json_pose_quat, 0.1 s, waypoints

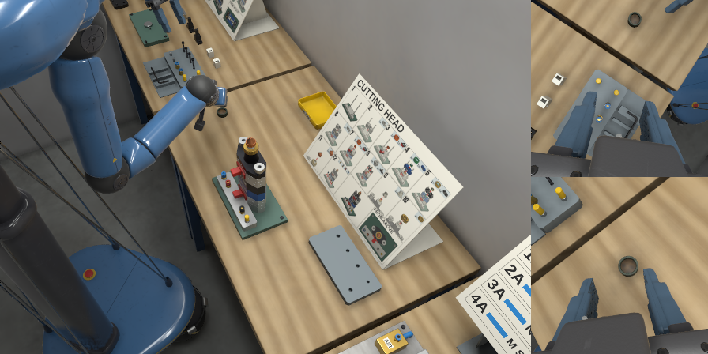R 480 -267 101, 62 17 -77, 25 -97 -1, 52. L 623 -83 235, -16 -39 -91, -93 38 -1, 50. Base. Camera -486 -769 1105, 58 20 -79, 33 -94 0
{"right": {"position": [0.480, -0.267, 0.101], "rotation": [0.047, -0.932, -0.119, -0.339], "gripper": 0.052}, "left": {"position": [0.623, -0.083, 0.235], "rotation": [0.178, 0.544, -0.811, 0.123], "gripper": 0.050}, "base": [0.000, 0.000, 0.000]}

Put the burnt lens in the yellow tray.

{"right": {"position": [0.492, -0.272, 0.089], "rotation": [0.048, -0.932, -0.121, -0.339]}, "left": {"position": [0.623, -0.083, 0.234], "rotation": [0.176, 0.545, -0.811, 0.121]}, "base": [0.000, 0.000, 0.001]}
